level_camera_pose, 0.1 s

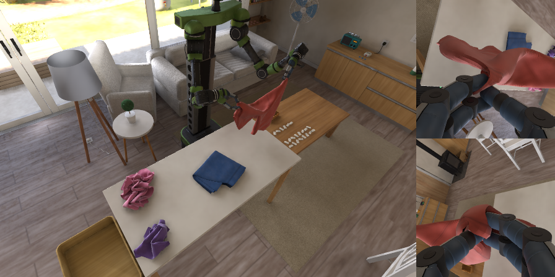R 227 869 1053, 86 50 -9, -44 63 -64, 0, tips 0 -6 145, 12 5 147, -12 3 146. L 598 866 1378, -34 82 -47, -48 -58 -66, 0, tips 0 2 144, 12 -5 148, -12 3 144. Base. Camera 2140, 4 75 66, 100 -5 0
R557717513586550491456563436000t500500500i500500500m500500500 L649716595466582453452442434000t500500500i500500500m500500500 B500500500

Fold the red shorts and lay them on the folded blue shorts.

R556717513586550490456563436000t500533478i500472484m500475484 L650716595466582453452442434000t500471479i500530482m500519488
